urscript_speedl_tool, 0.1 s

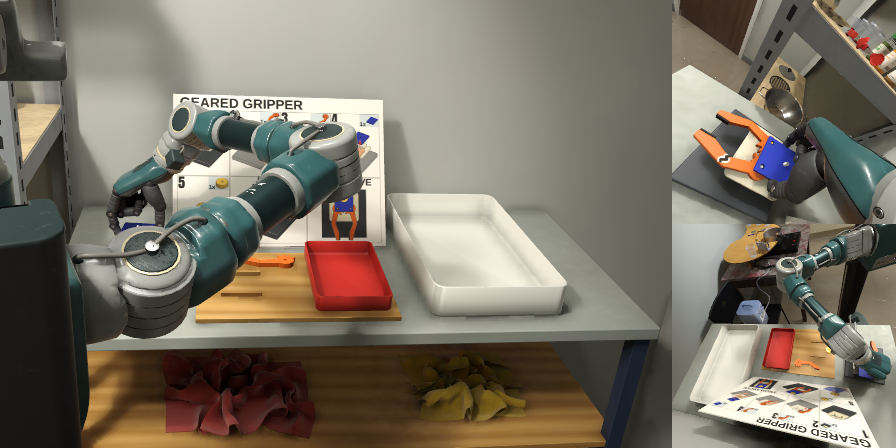R -316 584 1232, 0 100 0, -100 0 -1, 34, tips 15 13 124, 15 81 125, 6 44 69, -10 40 61, -21 40 55. Base. Camera 656, 3 41 91, 100 -7 0

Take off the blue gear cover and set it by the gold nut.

speedl(in_tool([0.006, -0.008, -0.066, 0.00, 0.00, 0.00]), a=5)
rq_move(204)
set_thumb([0.000, 0.000, 0.000])
set_index([0.000, 0.000, 0.000])
set_middle([0.000, 0.001, -0.019])
set_ring([0.001, -0.001, -0.018])
set_little([0.000, 0.000, 0.000])
set_base([0.000, 0.000, 0.00])
